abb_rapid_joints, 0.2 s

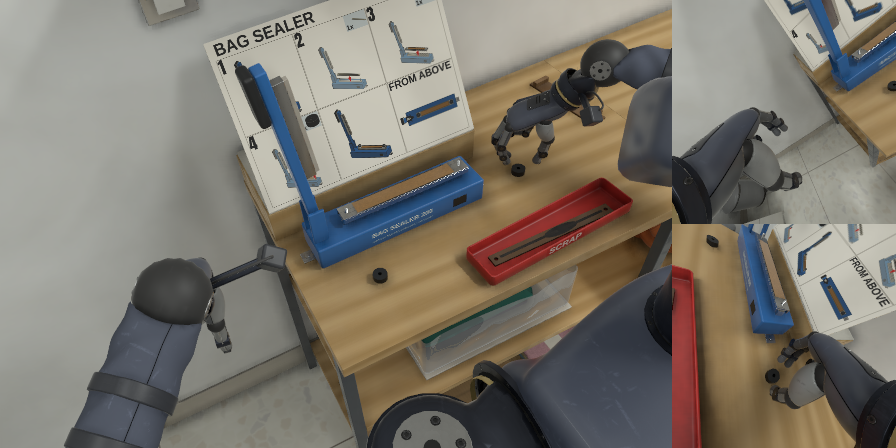R joints 75 61 -80 96 95 -52 -22, 562 -252 45, 0 0 -100, 62 79 0, 37, tips 15 21 125, 23 73 126, 7 73 125, -10 40 66, -22 39 59. L joints 87 96 -69 136 79 -74 42, 398 357 184, 0 0 -100, -100 0 0, 70, tips 15 -5 124, 24 -89 125, 7 -89 125, -10 -40 66, -21 -39 60. Torso joints 580. Base. Camera -74 310 810, 64 -19 -74, -41 -90 -12
T_ROB_R: MoveAbsJ [74.7,60.8,-80.0,95.9,95.2,-52.2,-22.0], vmax, fine, tool0;
T_ROB_R: g_MoveTo 37.3;
T_ROB_R: Set_thumb [15.0,20.6,124.7];
T_ROB_R: Set_index [23.3,73.1,125.8];
T_ROB_R: Set_middle [6.7,72.7,125.4];
T_ROB_R: Set_ring [-10.1,40.1,65.9];
T_ROB_R: Set_little [-21.8,39.3,59.1];
T_ROB_L: MoveAbsJ [87.0,96.2,-68.9,135.6,79.3,-74.2,41.6], vmax, fine, tool0;
T_ROB_L: g_MoveTo 69.5;
T_ROB_L: Set_thumb [14.7,-4.6,123.9];
T_ROB_L: Set_index [23.8,-88.9,125.1];
T_ROB_L: Set_middle [6.6,-89.3,125.0];
T_ROB_L: Set_ring [-9.7,-40.2,66.1];
T_ROB_L: Set_little [-21.5,-38.8,59.7];
Set_torso [580.0];
Set_base [0.0,0.0,0.0];

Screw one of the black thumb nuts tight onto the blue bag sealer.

T_ROB_R: MoveAbsJ [73.1,60.0,-80.3,95.1,94.4,-50.7,-22.5], vmax, fine, tool0;
T_ROB_R: g_MoveTo 33.5;
T_ROB_R: Set_thumb [15.0,22.6,124.7];
T_ROB_R: Set_index [23.4,71.2,125.8];
T_ROB_R: Set_middle [6.7,71.9,125.4];
T_ROB_R: Set_ring [-10.1,40.1,65.8];
T_ROB_R: Set_little [-21.5,39.3,59.2];
T_ROB_L: MoveAbsJ [87.1,96.2,-68.9,135.7,79.3,-74.2,41.7], vmax, fine, tool0;
T_ROB_L: g_MoveTo 69.7;
T_ROB_L: Set_thumb [14.6,-4.5,123.9];
T_ROB_L: Set_index [23.7,-88.3,125.1];
T_ROB_L: Set_middle [6.6,-88.8,125.0];
T_ROB_L: Set_ring [-9.7,-39.9,65.7];
T_ROB_L: Set_little [-21.1,-38.9,59.2];
Set_base [-0.1,0.1,0.0];
